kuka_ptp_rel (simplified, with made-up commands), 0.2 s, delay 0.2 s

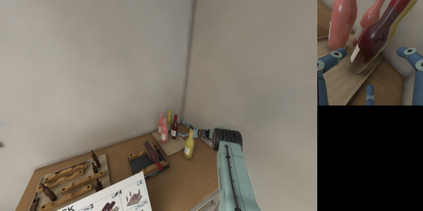R joints 46 69 59 91 65 -38, 664 -373 112, 87 39 -30, 41 -91 1, 106, tips 0 -58 147, 56 33 147, -53 31 147. Torso joints 320. Base. Camera 50 168 743, 80 -41 -44, -45 -89 0

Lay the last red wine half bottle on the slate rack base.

PTP_REL {A1 -1.56, A2 2.36, A3 -4.32, A4 -0.08, A5 -1.32, A6 2.17}
GRIP(99.3)
SET_thumb({thumb_x 0.0, thumb_y 2.2, thumb_z 0.0})
SET_index({index_x -3.2, index_y -2.3, index_z 0.0})
SET_middle({middle_x 2.3, middle_y -1.3, middle_z -0.1})
